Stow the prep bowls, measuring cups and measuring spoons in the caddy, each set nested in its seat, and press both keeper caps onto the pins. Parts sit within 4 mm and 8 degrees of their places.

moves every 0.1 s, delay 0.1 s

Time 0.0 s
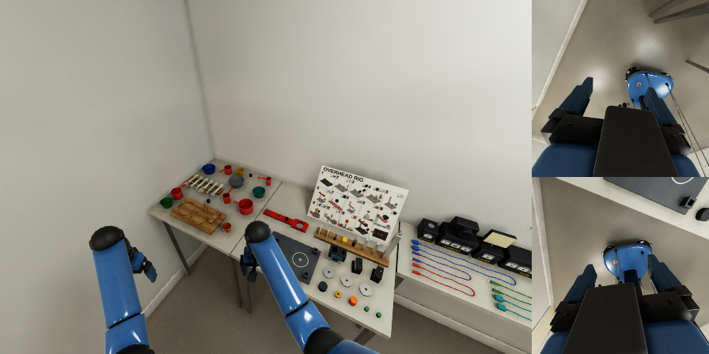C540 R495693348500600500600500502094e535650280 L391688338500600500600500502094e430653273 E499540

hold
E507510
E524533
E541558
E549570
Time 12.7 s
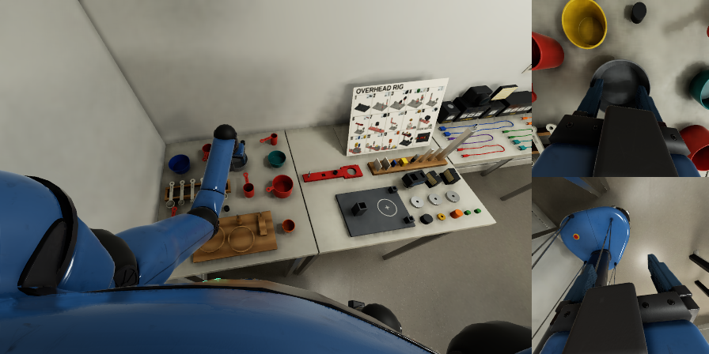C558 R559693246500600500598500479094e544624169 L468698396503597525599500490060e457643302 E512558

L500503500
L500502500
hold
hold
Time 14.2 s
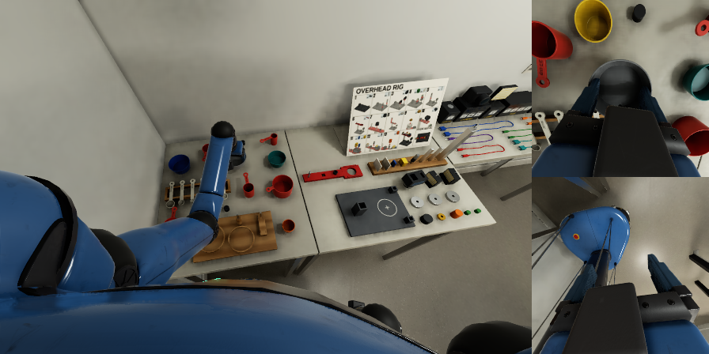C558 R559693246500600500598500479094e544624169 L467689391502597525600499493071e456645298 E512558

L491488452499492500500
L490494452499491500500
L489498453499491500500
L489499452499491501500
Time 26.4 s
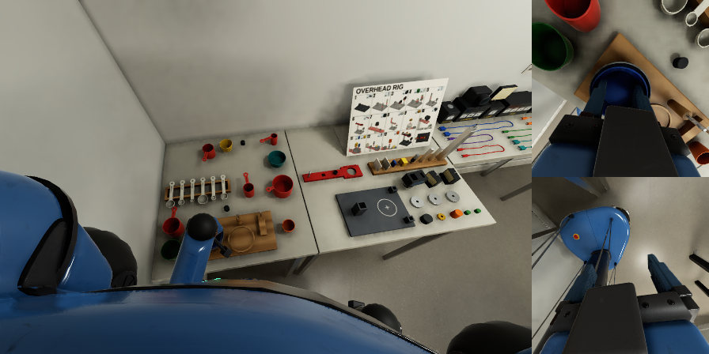C558 R559693247500600500598500479094e544624169 L450694309483597520578501563048e443646220 E512558

L500493499
L500486500
L502480502
L505478507500501500486
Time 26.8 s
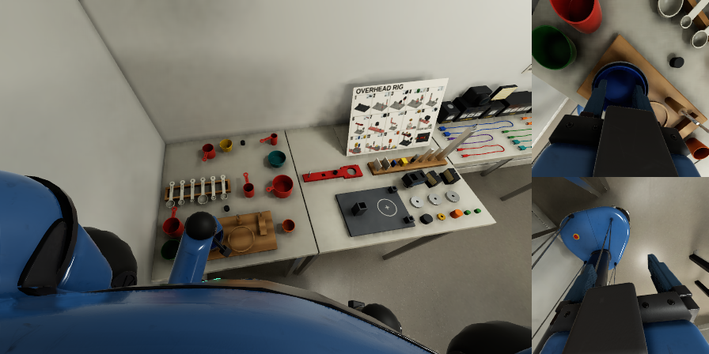C558 R559693247500600500598500479094e544624169 L450689309483597520577501563048e443646221 E512558

L515482520500504500500
L525489533500506500500
L529495541499507499500
L531499544499507499500
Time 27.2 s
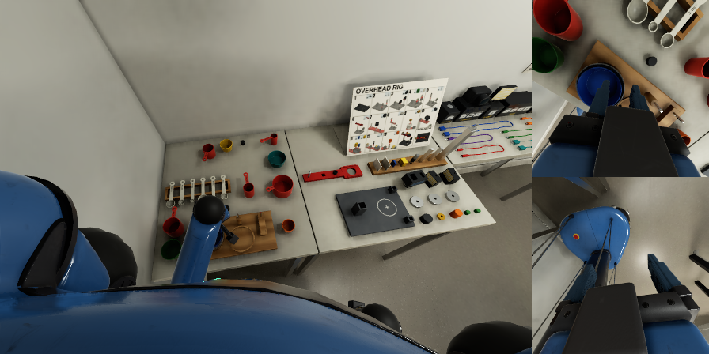C558 R559693247500600500598500479094e544624169 L458683320484597521582501558034e444651233 E512558

L531500545500507499500
L531500544500508499500
L532499543500508500500
L533499543500508500500
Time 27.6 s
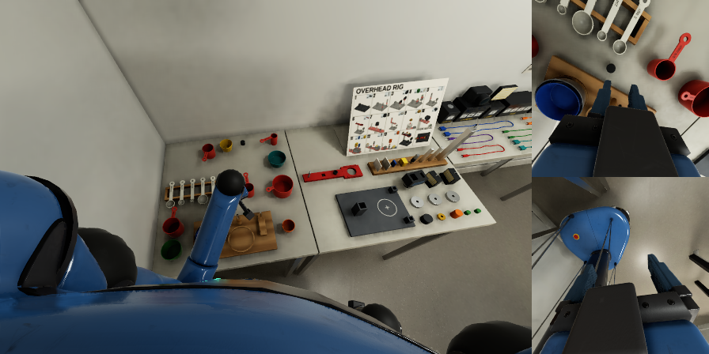C558 R559693247500600500598500479094e544624169 L472683340488597521588501548034e451655255 E512558

L533501542500508499500
L533502543501508499500
L533502544501508499500
L533502544501507499500
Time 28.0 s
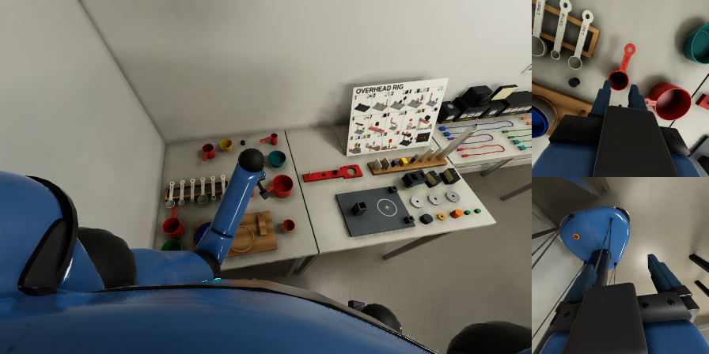C558 R559693247500600500598500479094e544624169 L487683359490597523593501537034e459653275 E512558

L533502545501507500500
L533502546501508500500
L533503545501508499500
L532503542501508499500
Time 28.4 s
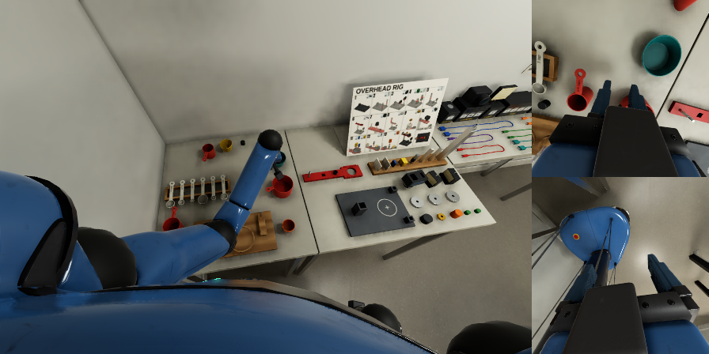C558 R559693247500600500598500479094e544624169 L502685380493597524597501526034e469646293 E512558

L526502535501507499500
L521502527501505499500
L514502518501503500500
L509501510501502500500
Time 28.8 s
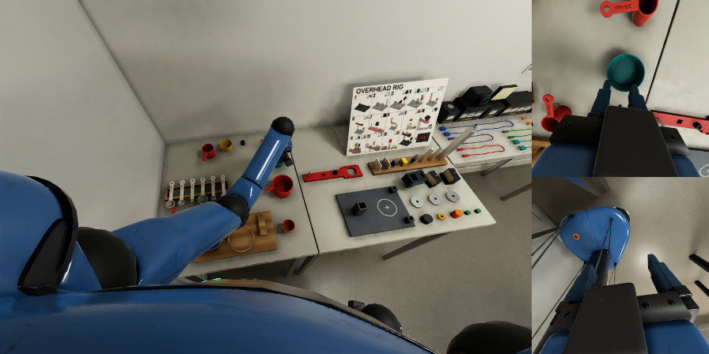C558 R559693246500600500598500479094e544624169 L513686394496597525598500517034e478635308 E512558

L504501504
hold
L499500500
hold
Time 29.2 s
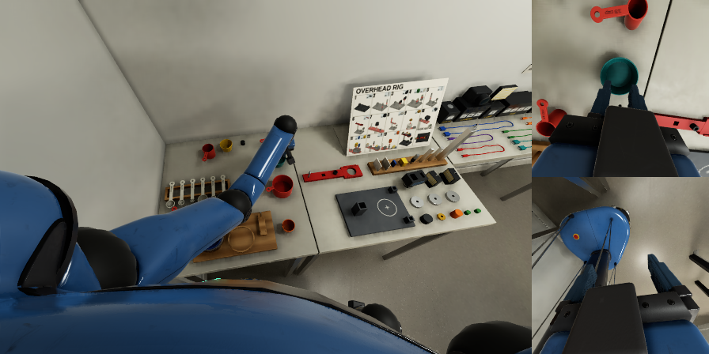C558 R559693247500600500598500479094e544624169 L514686396496597525599500516034e479633310 E512558

hold
L499503503500501500500
L498507506
L498514509
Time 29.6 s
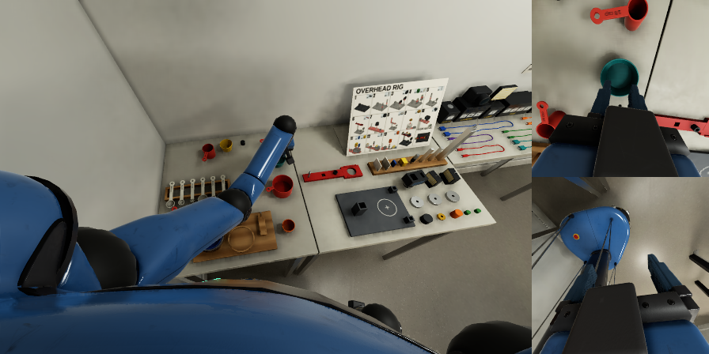C558 R559693247500600500598500479094e544624169 L514687397496597525599500515034e479633311 E512558

L498520509
L498521505
L498519501
L499513500
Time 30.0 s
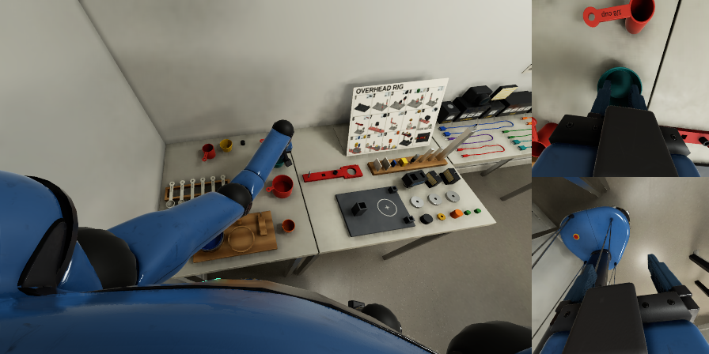C558 R559693246500600500598500479094e544624169 L513696399496597525599500515034e480630313 E512558

L499507500500500500524
L500503500
L500502500
hold
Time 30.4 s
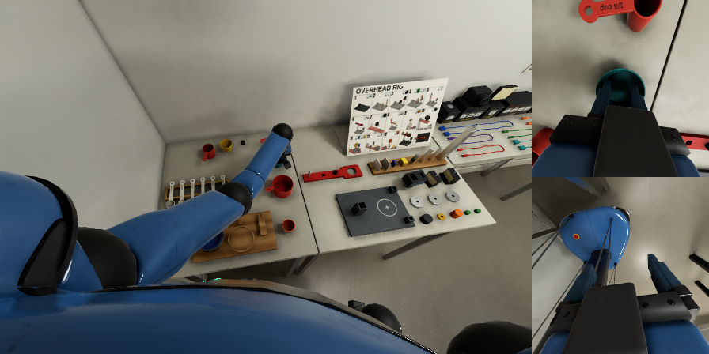C558 R559693247500600500598500479094e544624169 L513699400496597525599500515039e480629314 E512558

hold
hold
hold
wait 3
L500495499
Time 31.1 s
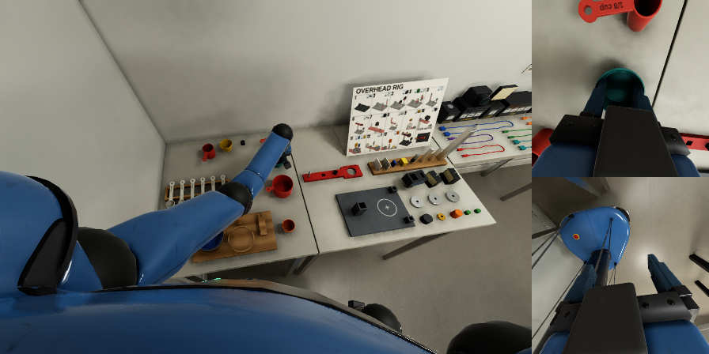C558 R559693247500600500598500479094e544624169 L513699400496597525599500515048e480629314 E512558

L499489498
L499481498
L498472497
L495463493500499500500
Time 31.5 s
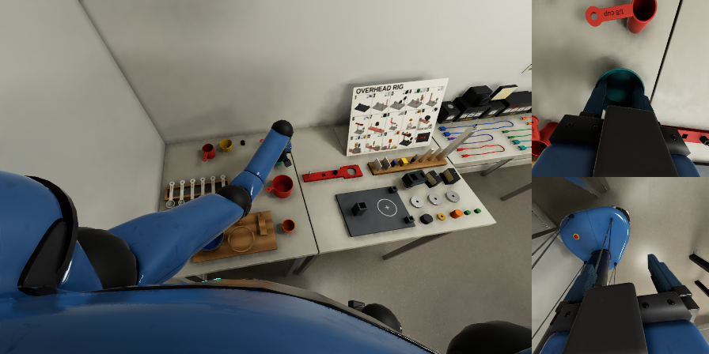C558 R559693246500600500598500479094e544624169 L512693399496597525599500515048e479631313 E512558

L491459487500497500500
L484460479499496500500
L478467471499495500500
L474478465499494500500
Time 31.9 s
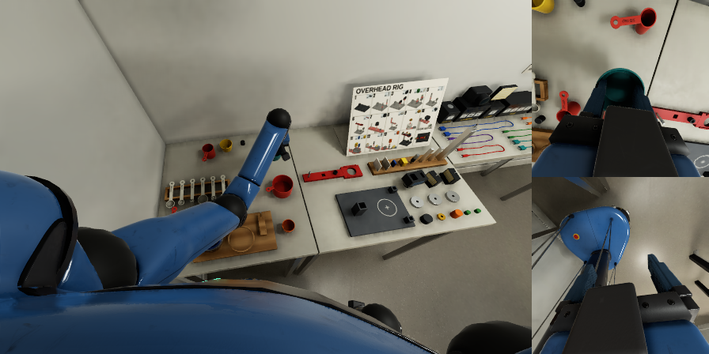C558 R559693247500600500598500479094e544624169 L507675391496597525598499519049e476636308 E512558

L471488461499493500500
L471495458499492500500
L472499456500492501500
L472500457501493500500
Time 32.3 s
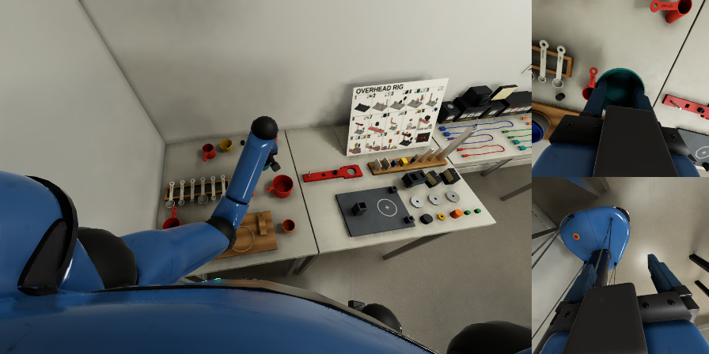C558 R559693247500600500598500479094e544624169 L495670374494597524595499530049e469645295 E512558

L472499457502493499500
L470498457503492499500
L468498458503493499500
L468500458502493500500
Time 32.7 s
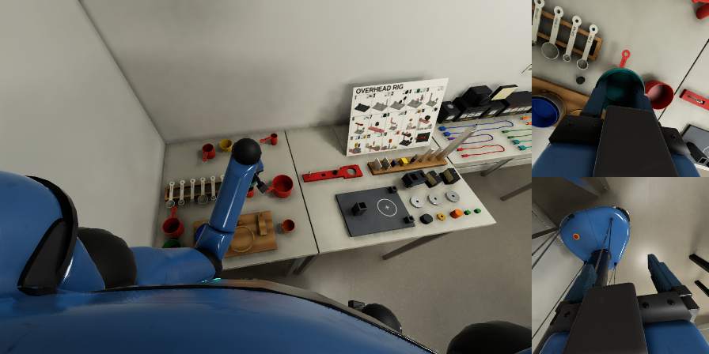C558 R559693247500600500598500479094e544624169 L482669355492596528592496540049e460652277 E512558

L470502458502492500500
L470501457501492500500
L469499456499493501500
L470500456498492501500
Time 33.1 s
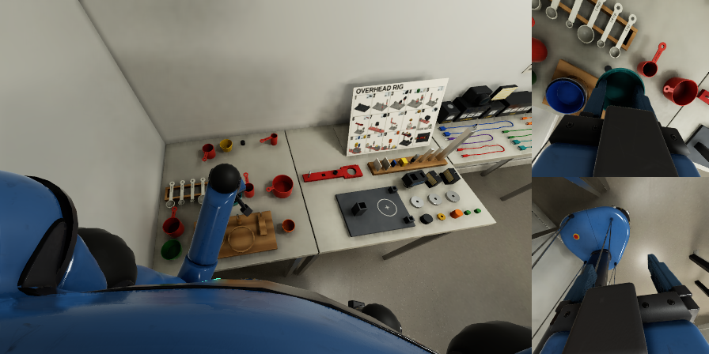C558 R559693247500600500598500479094e544624169 L469669335490595529587494549049e451655257 E512558

L472503457497492501500
L472509458496492501500
L472515461496493501500
L478521470496495501500
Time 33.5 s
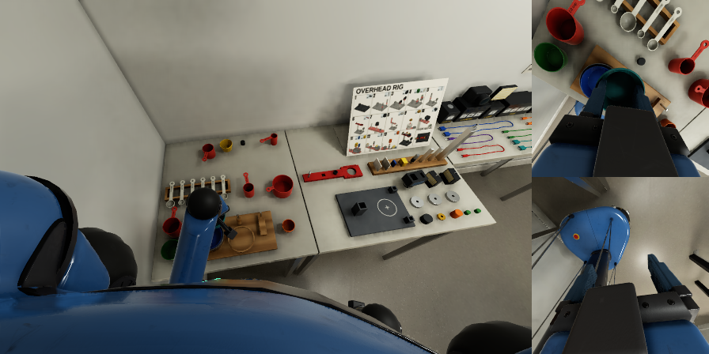C558 R559693247500600500598500479094e544624169 L456672317486596523580497560049e445652237 E512558

L486524480498496501500
L493520490
L498513497
L500507500
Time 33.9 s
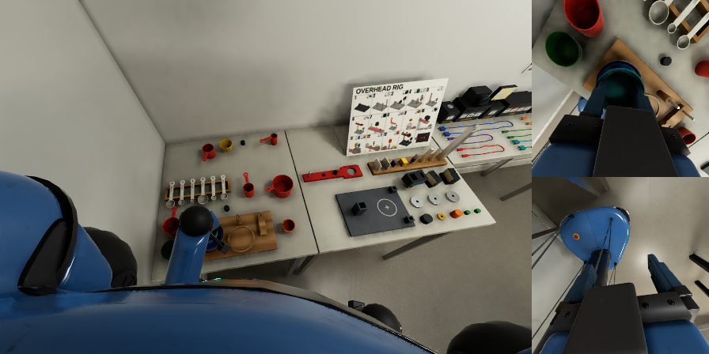C558 R559693247500600500598500479094e544624169 L451681309484597520577499563049e444647223 E512558

hold
hold
hold
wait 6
L501505500
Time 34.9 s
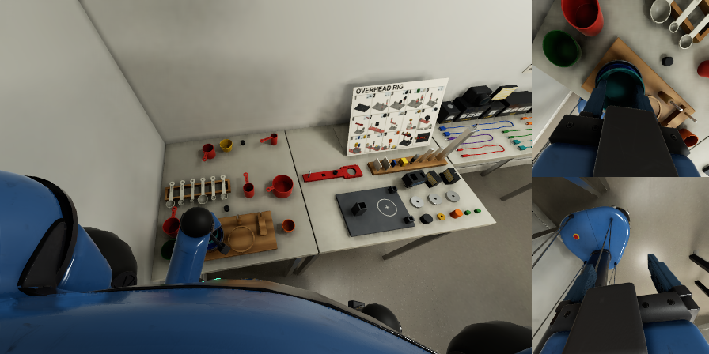C558 R559693247500600500598500479094e544624169 L451682309484597520577500563049e443647222 E512558

L501511500499500501500
L499517499
L498520499
L499516499
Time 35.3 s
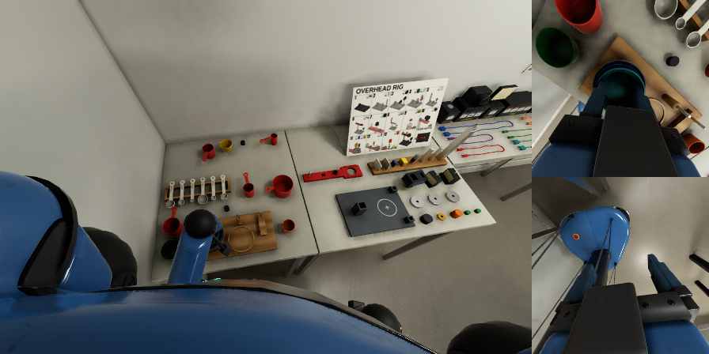C558 R559693247500600500598500479094e544624169 L451688309483597519577501563049e443647222 E512558

L500509500500500500490
L500504500500500500490
L499502500500500500490
hold
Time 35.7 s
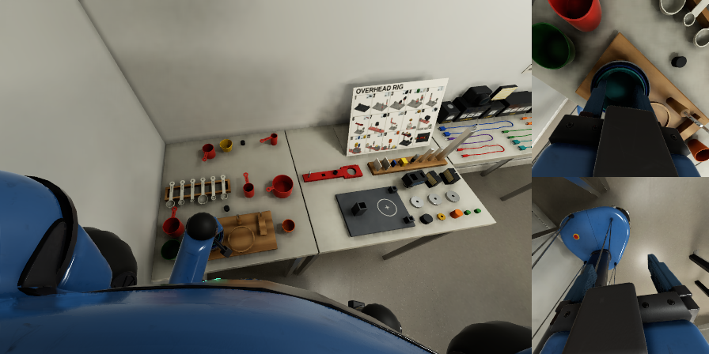C558 R559693247500600500598500479094e544624169 L450692309483597519577501563043e443646221 E512558

L500500500
L500500500500500500497
hold
hold
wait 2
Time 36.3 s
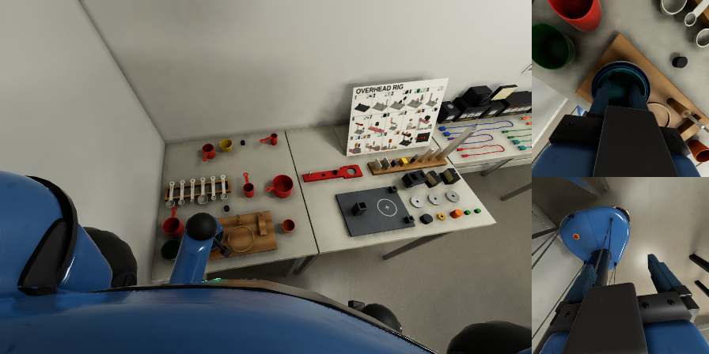C558 R559693247500600500598500479094e544624169 L450692309483597519577501563036e443646220 E512558

hold
L501494499
L501488499
L499483501500498500500
L498479504500496500486
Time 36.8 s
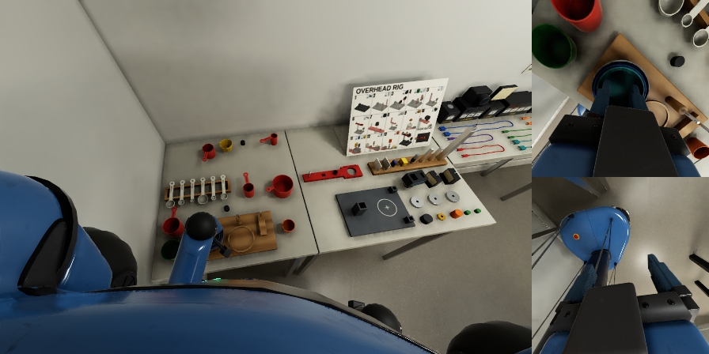C558 R559693247500600500598500479094e544624169 L451690308483597519577501563036e443646221 E512558

L496479507500492500500
L494481509500488499500
L494484507500487499500
L495485505500489500500
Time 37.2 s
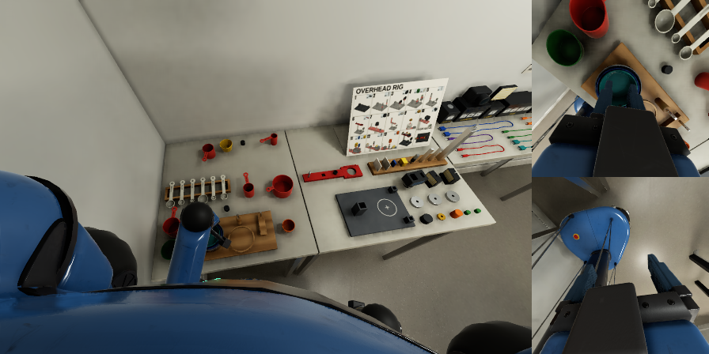C558 R559693247500600500598500479094e544624169 L449681311482597517569500572022e446649227 E512558

L496489503500492500500
L498494502500495500500
L500497501
hold
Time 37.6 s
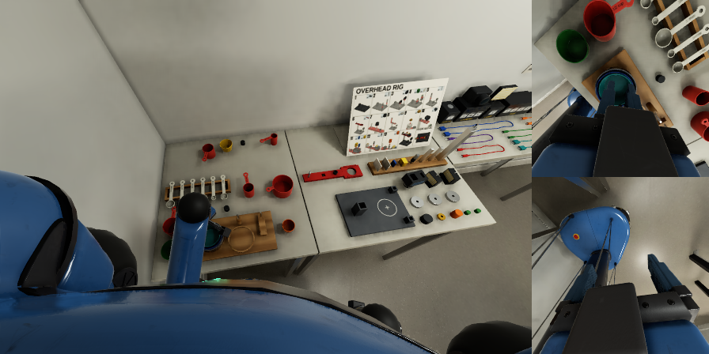C558 R559693247500600500598500479094e544624169 L447676313480597515559500581022e447651232 E512558

hold
L500500500
B500500501
B500500510
B500500526
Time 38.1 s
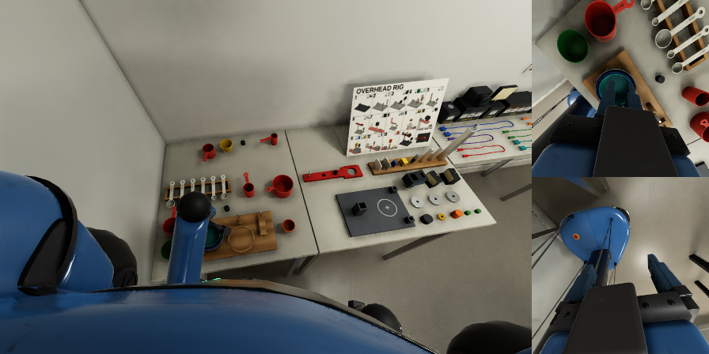C558 R559693247500600500598500479094e544624169 L447676313480597515559500581022e447651232 E512558

B500500543
B500500554
B500500558
B500500556
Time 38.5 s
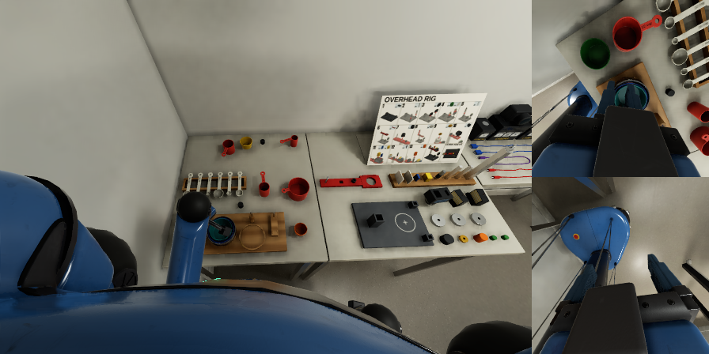C558 R559693247500600500598500479094e542624168 L447676313480597515559500581022e447651233 E512558

B500500548
B500500533
B500500515
hold
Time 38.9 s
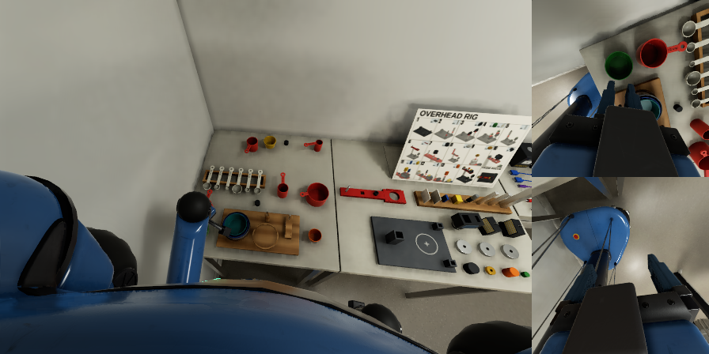C558 R559693247500600500598500479094e544624169 L447676313480597515559500581022e447651232 E512558

hold
L499503501500498500500
L497506502500496500500
L495511503500492500500
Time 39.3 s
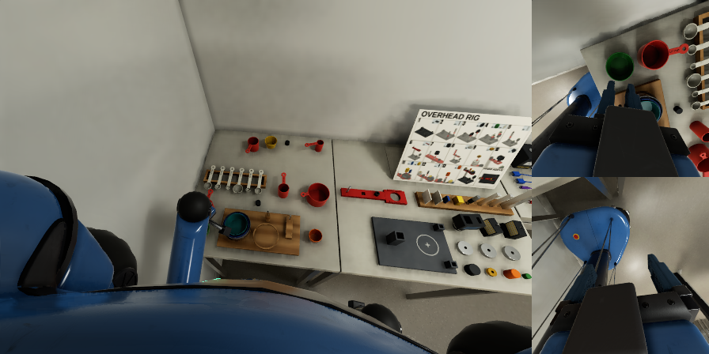C558 R559693247500600500598500479094e544624169 L447677313480597515558500582022e447651232 E512558

L494516505500488500500
L494517506501487500500
L495516505501489500500
L496511504500492500500
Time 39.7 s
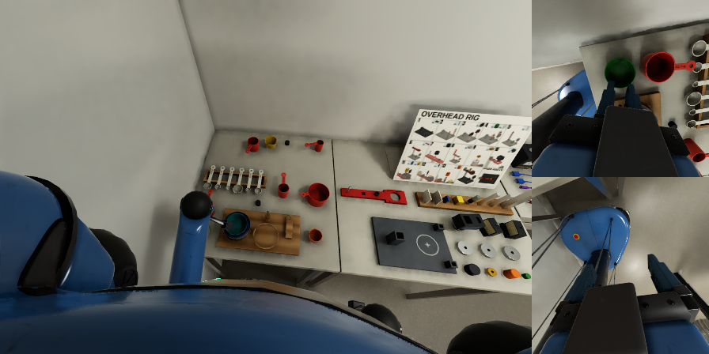C558 R559693247500600500598500479094e544624169 L444684315478597511543499590022e448651233 E512558

L497506502500495500500
L499503501
hold
hold
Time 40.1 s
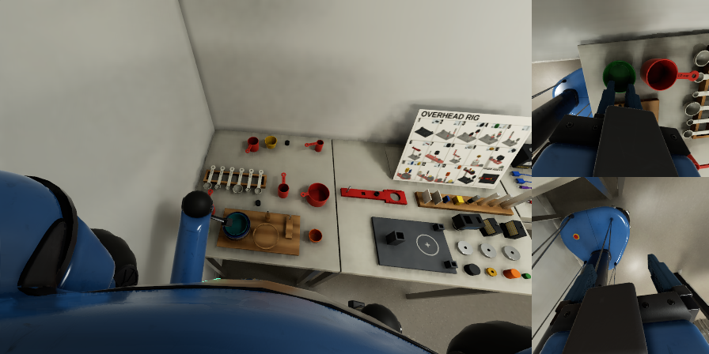C558 R559693247500600500598500479094e544624169 L444686316477597510537499593022e449652234 E512558

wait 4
L499500499
hold
hold
hold
L498503501
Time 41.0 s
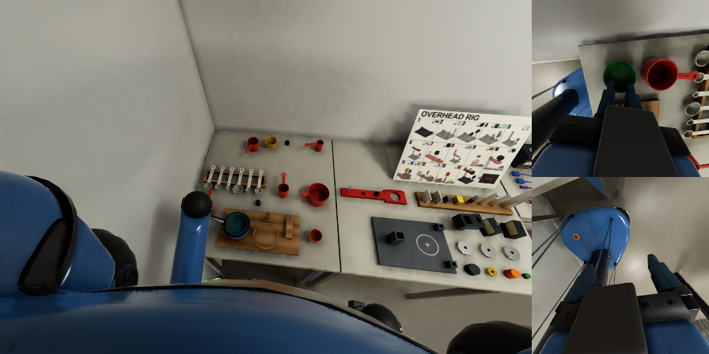C558 R559693247500600500598500479094e544624169 L443686316477597510537499593022e449651234 E512558

L495507501500500501500
L492513501
L491519502
L494521501500499500500
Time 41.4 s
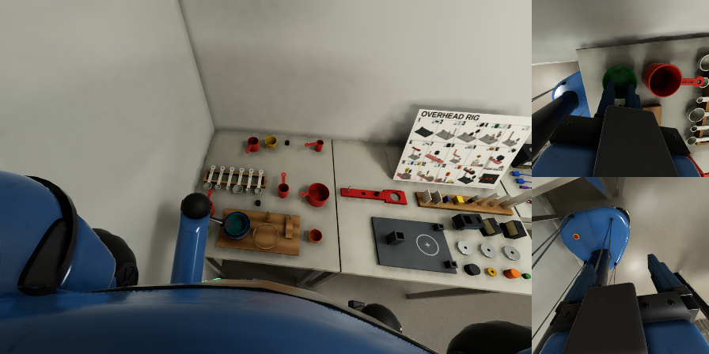C558 R559693247500600500598500479094e544624169 L441691317476597510537500593022e450651233 E512558

L498519500
L500513500
L500508500500500500524
L500504500
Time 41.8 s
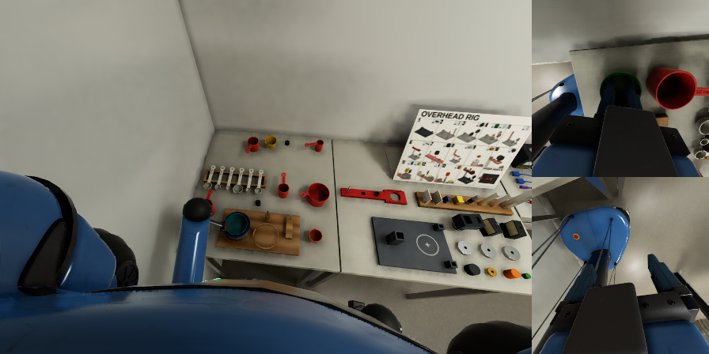C558 R559693247500600500598500479094e544624169 L440698317476597510536500593022e450651232 E512558

L500502500
hold
hold
hold
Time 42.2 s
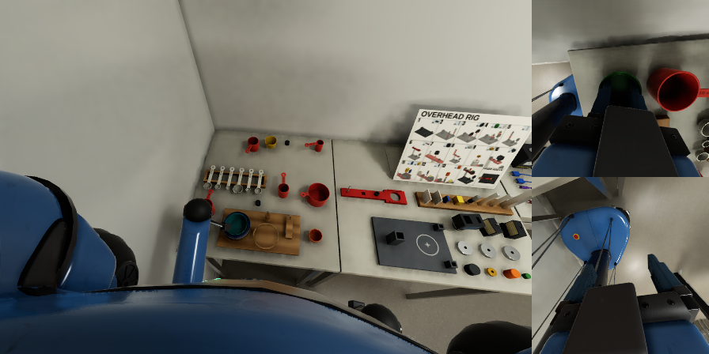C558 R559693247500600500598500479094e544624169 L440699317476597510536500593035e450651232 E512558

hold
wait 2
L499495500
L499489500
L501480500500501500500
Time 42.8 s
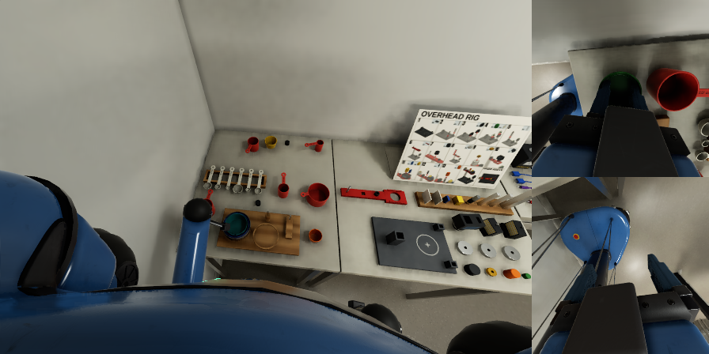C558 R559693247500600500598500479094e544624169 L439698317476597510536500593036e451651232 E512558

L504472501500503500500
L511468502499507500500
L519469502499511499500
L524476502499515499500
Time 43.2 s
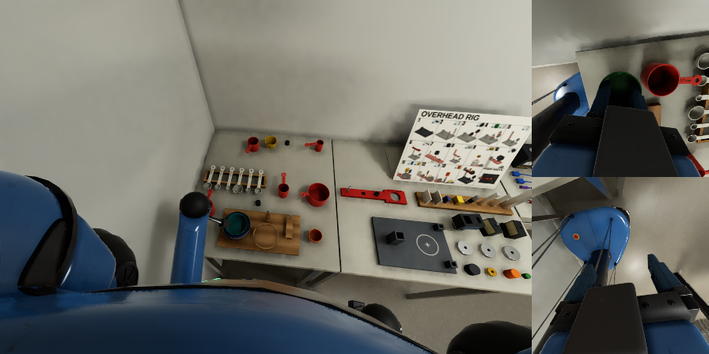C558 R559693247500600500598500479094e544624169 L442687317477597511541500591036e450652234 E512558

L527484502499517499500
L528492501500517499500
L528497501500518499500
L526500501500518500500
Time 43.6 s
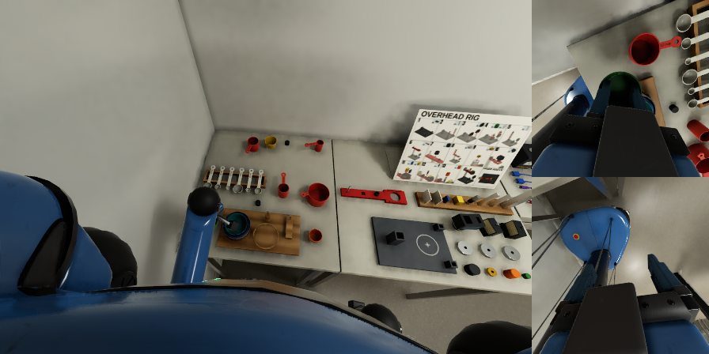C558 R559693247500600500598500479094e544624169 L453679318481597516562500578036e446652237 E512558

L526501501500517500500
L526502501500517500500
L526502502500517500500
L523502502501515500500
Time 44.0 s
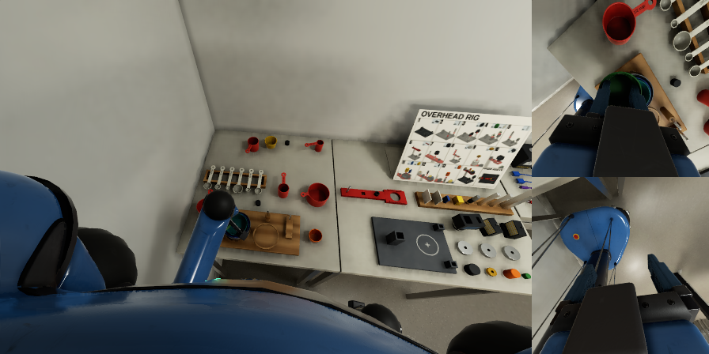C558 R559693247500600500598500479094e544624169 L465680318485597520581500558036e443652239 E512558

L519503501501512500500
L513504500500508500500
L507504500500504500500
hold
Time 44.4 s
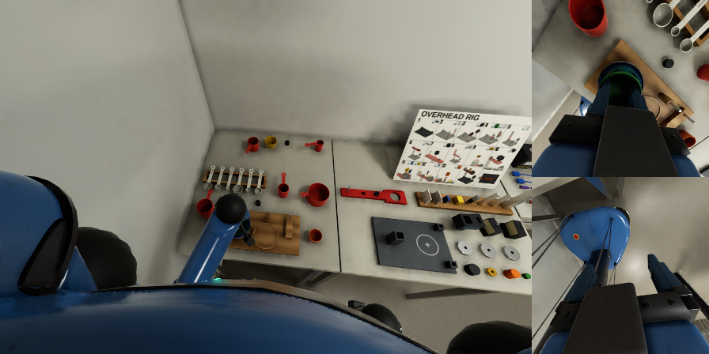C558 R559693247500600500598500479094e544624169 L474681319489597523591500542036e442653242 E512558

hold
hold
hold
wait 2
L500505500
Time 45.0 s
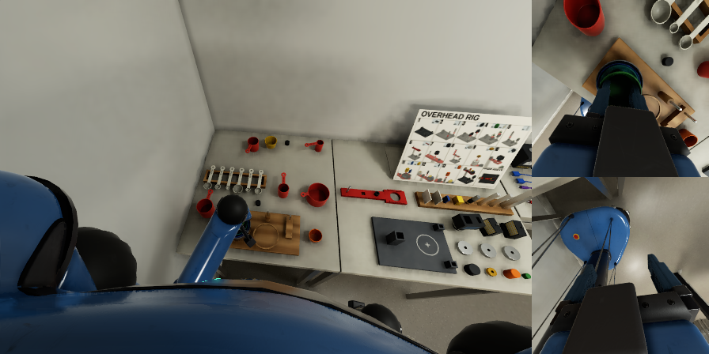C558 R559693247500600500598500479094e544624169 L474682319489597523591500541036e441653242 E512558

L500511500
L501517500500501500500
L501520501
L500516500
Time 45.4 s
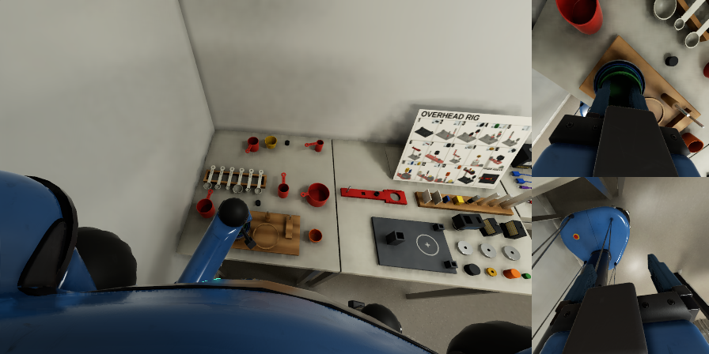C558 R559693247500600500598500479094e544624169 L475688319489597523592500540036e441652240 E512558

L499509500500500500490
L499504500500500500490
L500502500500500500490
L500501500
